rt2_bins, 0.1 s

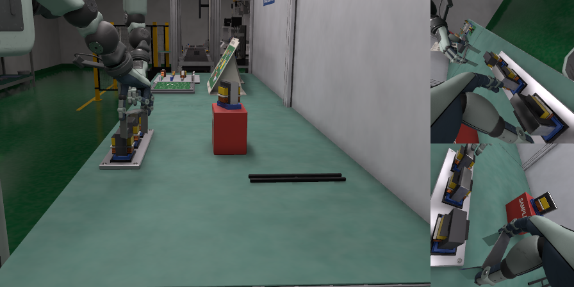R 435 113 139, 0 0 -100, 14 99 0, 66, tips 13 -1 106, 20 78 105, 6 78 105, -8 35 47. L 249 358 123, 2 1 -100, -49 87 0, 81, tips 13 10 104, 20 -88 105, 6 -89 105, -8 -34 55. Base. Camera 1084 -716 342, -45 86 -26, 89 46 1

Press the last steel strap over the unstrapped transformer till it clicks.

0 120 132 134 128 129 149 93 128 128 128 128 128 128 128 128 128 128 128 128 128 128 128 128 128 128 0 128 128 128 128 128 128 128 128 128 128 128 128 128 128 128
